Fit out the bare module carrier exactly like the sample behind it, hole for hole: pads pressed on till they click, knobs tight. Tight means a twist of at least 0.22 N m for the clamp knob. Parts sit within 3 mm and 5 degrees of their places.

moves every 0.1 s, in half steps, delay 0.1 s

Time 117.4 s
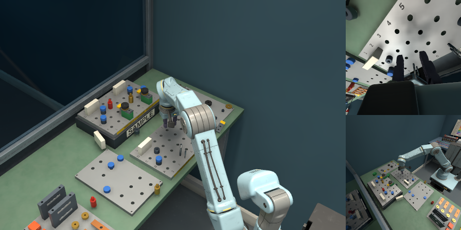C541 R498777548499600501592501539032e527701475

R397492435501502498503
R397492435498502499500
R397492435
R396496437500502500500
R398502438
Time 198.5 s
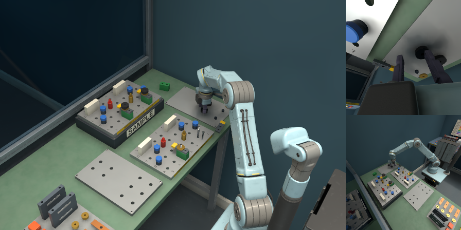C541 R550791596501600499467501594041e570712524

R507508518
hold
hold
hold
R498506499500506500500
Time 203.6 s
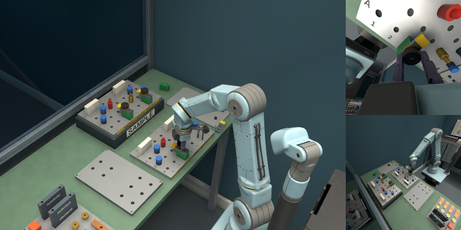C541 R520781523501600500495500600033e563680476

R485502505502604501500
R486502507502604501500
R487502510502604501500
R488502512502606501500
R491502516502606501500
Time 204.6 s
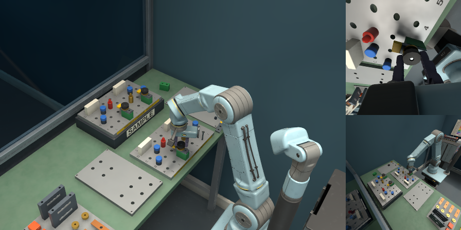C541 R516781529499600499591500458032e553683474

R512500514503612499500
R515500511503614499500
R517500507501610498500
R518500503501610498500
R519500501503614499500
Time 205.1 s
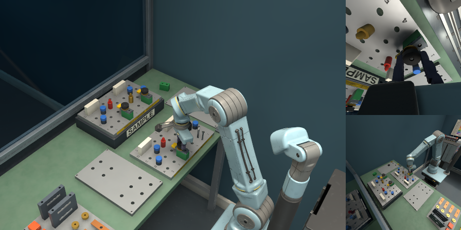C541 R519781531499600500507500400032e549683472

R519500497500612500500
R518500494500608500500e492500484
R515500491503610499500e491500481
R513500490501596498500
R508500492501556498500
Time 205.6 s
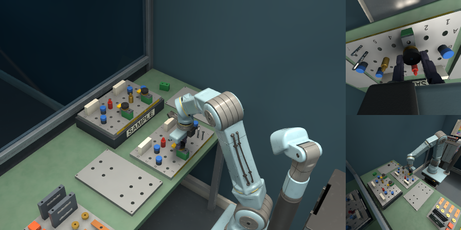C541 R523781530499600500424500435032e546683467

hold
R504500500501502498500
hold
R500500500500500500500
hold
hold
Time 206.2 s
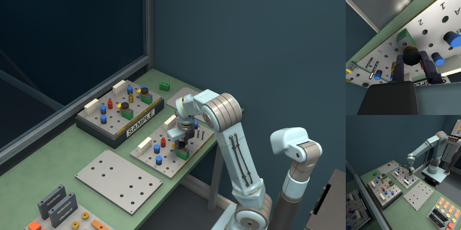C541 R523781529499600500414500449032e545683466

hold
R500500500500500500511
hold
hold
hold
R500500500500494500500
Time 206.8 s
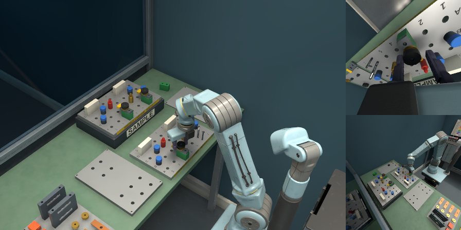C541 R523781529499600500414500449044e545683466

R499500508501458498500
R496500516499418497500
R490498518498396499500
R486500512498392499500
R481500505500386500500
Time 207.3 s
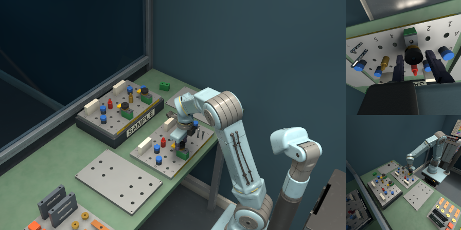C541 R521781532500600500471500404044e548684471

R478500501498386499500
R479500498498384499500
R482500492500388500500
R486500487500388500500
R487500486498388499500
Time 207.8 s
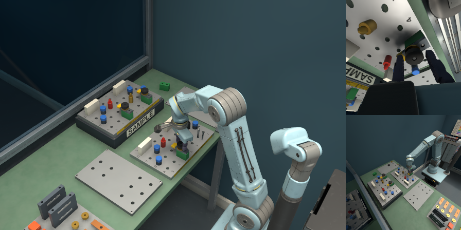C541 R516781531500600501564500423044e551683474

R490500483498386499500
R493500480498386499500
R498500480500388500500
R501500481500392500500
R506500481500392500500
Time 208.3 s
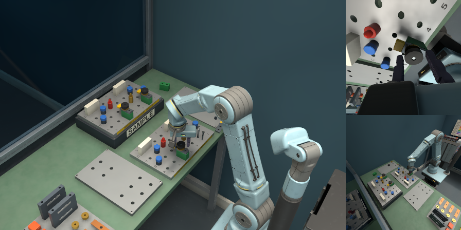C541 R515781526500600500595500530044e556682475

R509500484498396499500
R512500488498398499500
R515500489500396500500
R516500492500396500500
R518500494500402500500
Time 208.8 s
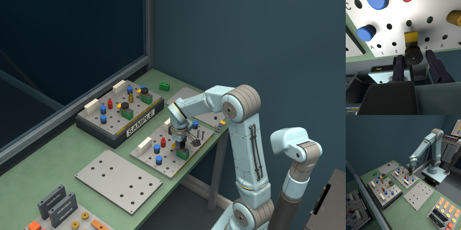C541 R518781522500600500526500597044e562680475

R518500499500402500500
R518500503500400500500
R517500507498400499500
R516500509498400499500
R512500512500402500500
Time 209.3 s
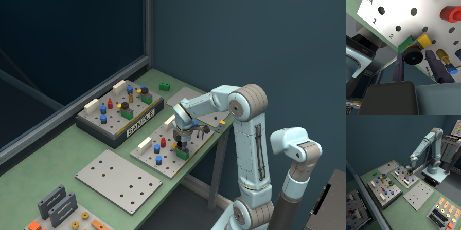C541 R522781523500600500445500583044e566680476

R509500510500416500500
R501500507500458500500
R496500505500488500500
hold
hold
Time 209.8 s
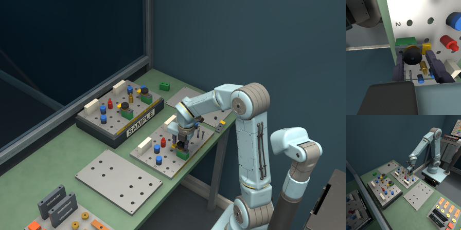C541 R523781525500600500412500548044e567680478

R499500502499500502483
hold
hold
hold
hold
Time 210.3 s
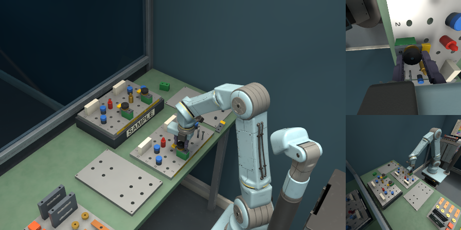C541 R523781525500600500412500548035e568680478

R500500500
R500500500500504500500
R497500497500534500500
R492500492500574500500
R488500493500594500500
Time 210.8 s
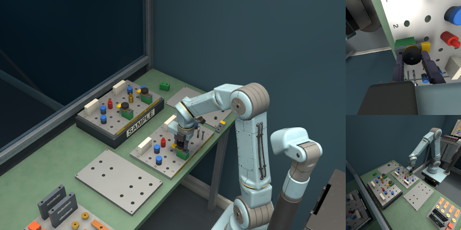C541 R523781524500600500429500570035e566680477

R487500495500600500500
R486500496501600498500
R485500500501600498500
R486500503502598501500
R487500505502602501500
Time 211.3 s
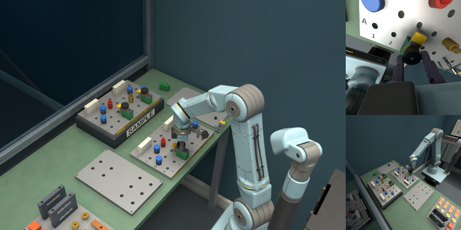C541 R518781523500600500524500597035e562680475

R488500508502604501500
R489500511502604501500
R490500513501602498500
R494500515501608498500
R497500516502606501500
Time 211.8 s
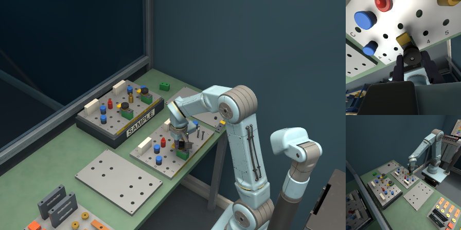C541 R516781525500600499591500541034e557682475

R499500517503608499500
R504500517501610498500
R506500516500610500500
R511500515500612500500
R512500512500612500500e490502498
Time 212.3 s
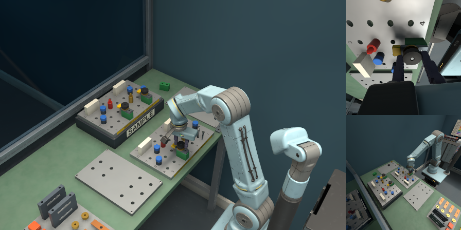C541 R516781530500600500574500433034e551683474

R515500511501612498500
R517500507501612498500
R518500503502612501500
R518500499502612501500
R517500496501612498500
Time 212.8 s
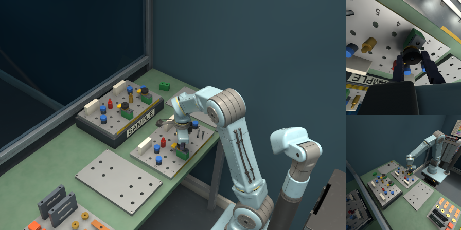C541 R520781532499600500487500401034e548683471

R516500494501610498500
R513500490503608499500
R511500489503598499500
R507500494500558500500
hold
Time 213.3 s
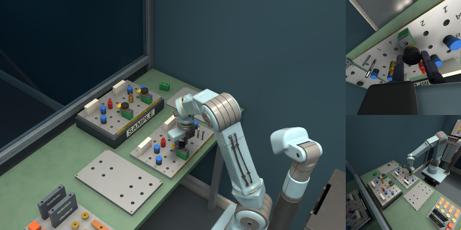C541 R523781530499600500414499448035e544684467

R500500500501502498500
hold
hold
R500500500500500500510
R500500500500500500509
hold
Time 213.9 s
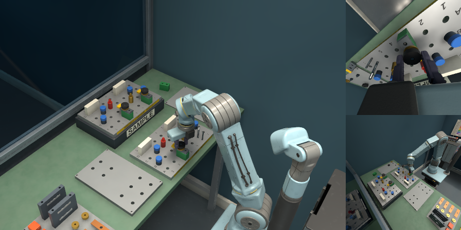C541 R523781530500600500414499448044e544684467

hold
R499500502501488498500
R499500508500448500500
R494500515500410500500
R489500515500394500500
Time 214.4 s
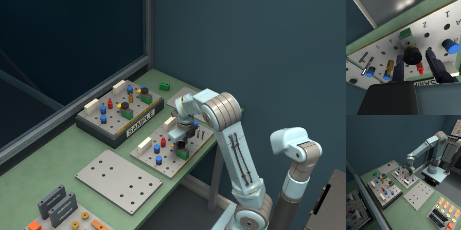C541 R523781531500600500439500421044e546683469

R483500510498388499500
R481500505498388499500
R478500500498386499500
R480500496500384500500
R482500492500386500500
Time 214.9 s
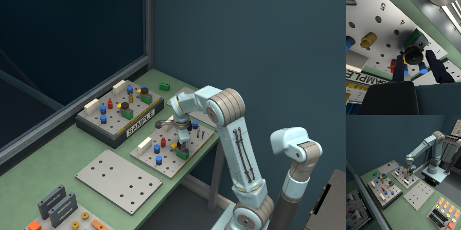C541 R517781532500600500543500410044e549684474

R484500487498390499500
R487500484498386499500
R493500482500384500500
R495500481500384500500
R498500480498388499500
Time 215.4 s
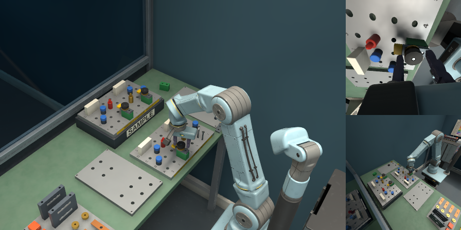C541 R515781528500600500600500494044e554682475

R502500479498390499500
R508500482500394500500
R511500485500396500500
R512500488498398499500
R515498489500398500500
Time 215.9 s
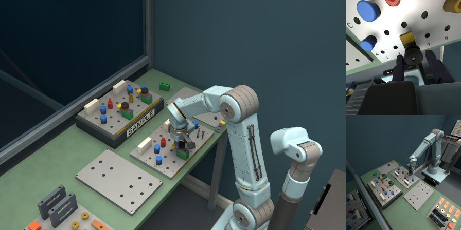C541 R517781523500600500556500583044e559681475

R518500493500400500500
R519500497500398500500
R517500501500402500500
R518500503500400500500
R517500507498402499500
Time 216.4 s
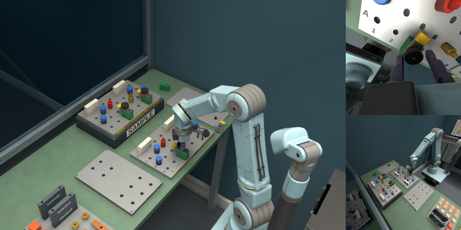C541 R521781522500600500465500594044e565680475

R515500511498400499500
R512500512500404500500
R506500511500428500500
R499500508500468500500
hold
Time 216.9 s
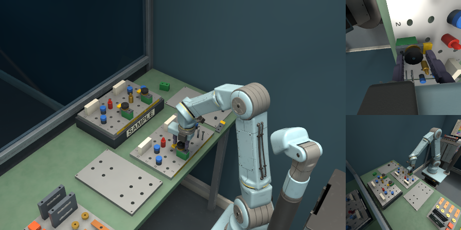C541 R524781525500600500412500548044e567680478

R498500499
hold
hold
R500500500500502500483
hold
R500500500500500500500
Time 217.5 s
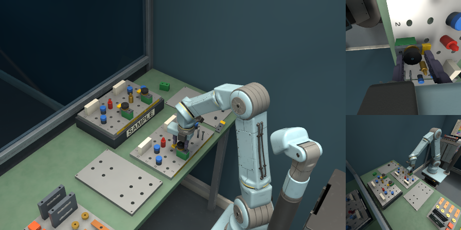C541 R523781525500600500412500548035e567680478

hold
R500500500
hold
R500500500500510500500
R495500496500546500500
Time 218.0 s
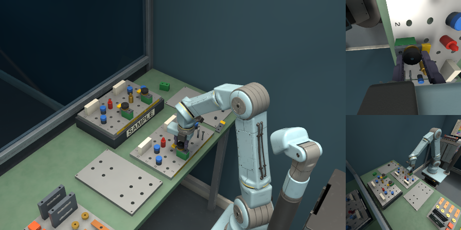C541 R523781525500600500414500551035e567680478

R490500492500582500500
R488500493500596500500
R487500495502598501500
R486500496502600501500
R485500500502598501500
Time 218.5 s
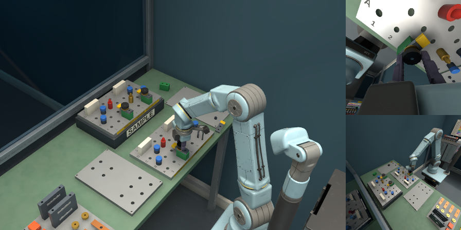C541 R520781523500600500484500599035e563680475

R486500503502598501500
R487500505502600501500
R488500508502604501500
R489500511502604501500
R490500513503606499500
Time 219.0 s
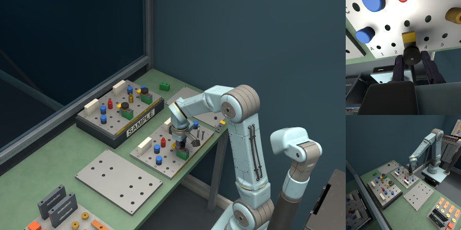C541 R516781525500600500579501561035e558681475

R494500515503606499500
R497500516502606501500
R501500518500608500500e488506504
R504500517501608498500
R506500516501610498500
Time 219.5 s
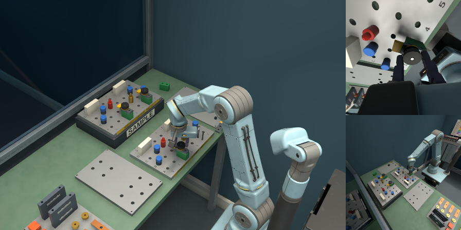C541 R515782528500600500597500474035e554683475

R511500515500612500500
R514500513500614500500
R516500509501612498500
R517500505501612498500
R518500503500614500500
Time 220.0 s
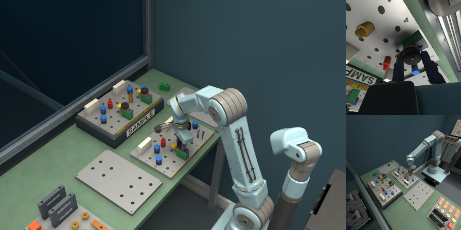C541 R519782532500600500512500401035e549683473

R520500500502616501500
R519500495503614499500
R516500492501610498500
R514500488501610498500
R510500491503584499500
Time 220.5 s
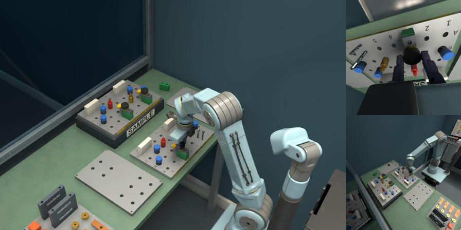C541 R523782530500600499424499435035e545684468

R506500496502538501500
R503500499
hold
hold
R502500501501498498510
R502500501501498498509
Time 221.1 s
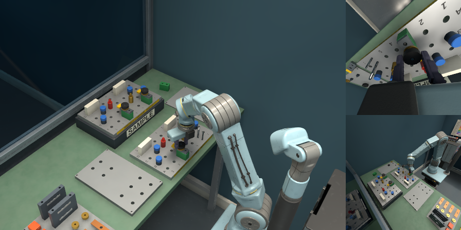C541 R523782530499600500414499449035e544684466

hold
hold
R498500504498476499500
R495500511498432499500
R491500516500400500500
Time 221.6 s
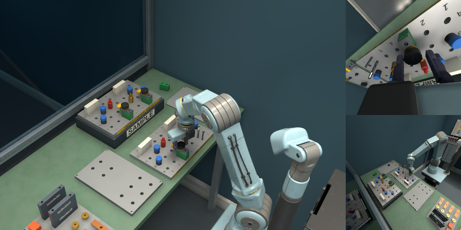C541 R523782530500600500423500436044e545684468

R486500512500388500500
R482500507498386499500
R479500504498384499500
R479500498498386499500
R481500494500388500500
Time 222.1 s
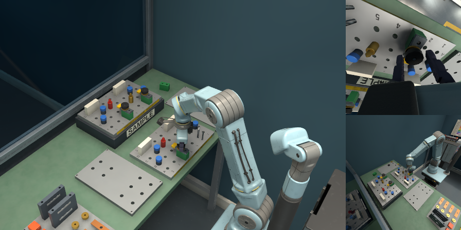C541 R519782532500600500519500402044e549684473

R482500490500388500500
R487500486498386499500
R490500483498386499500
R493500482498386499500
R495500481500388500500
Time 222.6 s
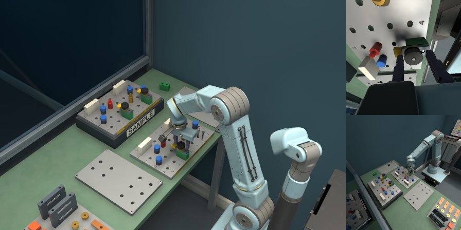C541 R515782529500600500596500472044e553683475

R500500480500390500500
R506500481500394500500
R510500482498396499500
R513500486498396499500
R514500488500396500500
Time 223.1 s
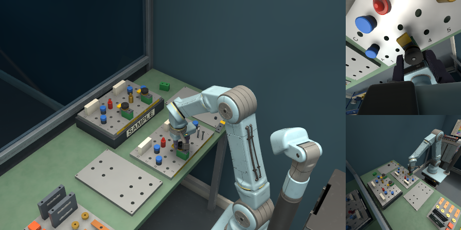C541 R516782523500600500567500574044e559681475

R516500492500396500500
R518500494500398500500
R516500498500400500500
R517500501500400500500
R518500503498402499500
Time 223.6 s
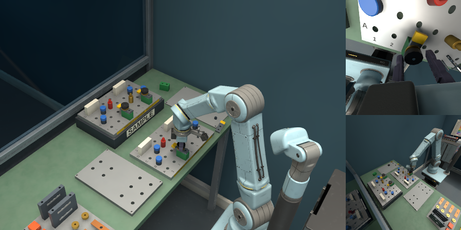C541 R521782522500600500476500597044e564680475

R517500507498400499500
R513500510500402500500
R510500513500410500500
R504500510500444500500
R498500506500480500500
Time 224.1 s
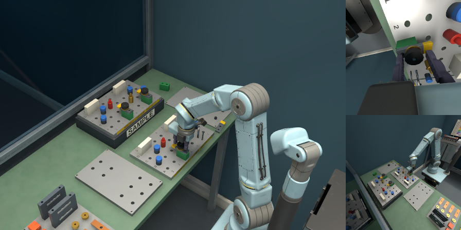C541 R524782525500600500414500551044e567680478

R497500503
hold
R500500500
hold
R500500500500500500483
hold
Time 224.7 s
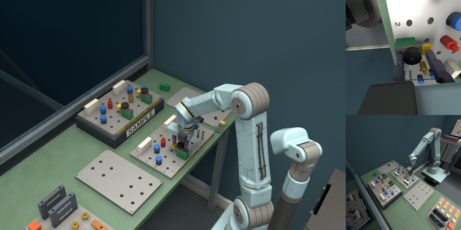C541 R523782525500600500412500548042e567681478

hold
hold
hold
R501500498500500500492
R501500498500508500500
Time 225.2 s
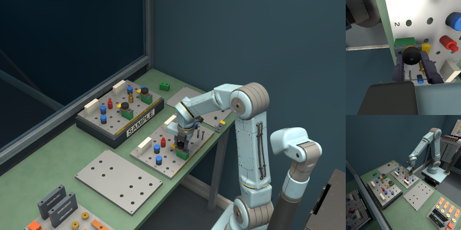C541 R523782525500600500412500548033e567681478

R498500495500542500500
R493500491500580500500
R489500489500598500500
R488500493500598500500
R487500495502598501500
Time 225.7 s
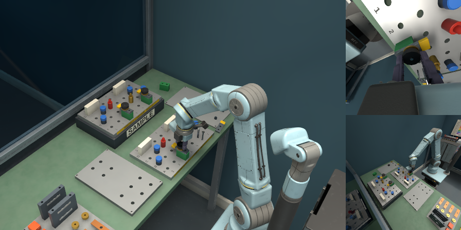C541 R521782524500600500463500593032e564680476

R486500498502600501500
R485500500502600501500
R486500503502600501500
R486500507502604501500e487502501
R487500510502606501500e486504503
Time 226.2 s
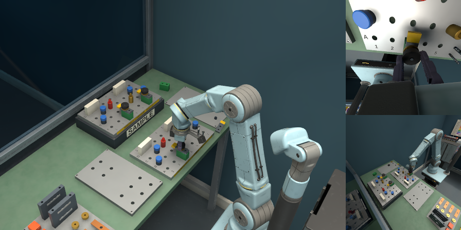C541 R518782524500600499547501588032e560681475

R489500511503604499500
R492500514503604499500
R496500516503606499500
R497500516503608499500
R501500518503608499500
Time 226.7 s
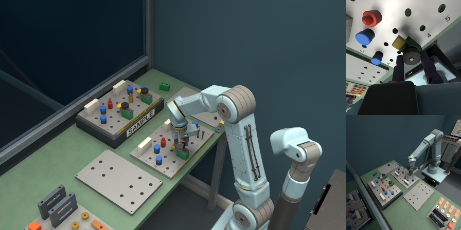C541 R515782527499600499600501507032e555682475

R506500518503608499500
R508500516503610499500
R512500514501614498500
R514500513501614498500
R516500509501614498500
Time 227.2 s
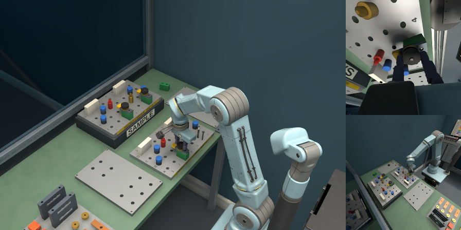C541 R517782531499600500554500416033e550683473

R517500505501614498500
R519500501501614498500
R519500497501616498500
R518500494501614498500
R516500492501610498500e491498481
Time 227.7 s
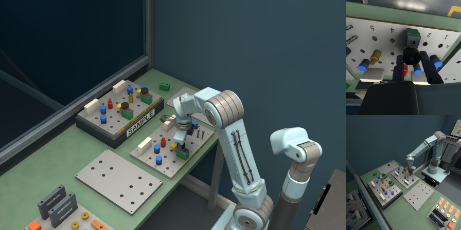C541 R522782531499600500442499419033e546684469

R512500492501588498500
R509500495501546498500
hold
hold
R500500500500500500500
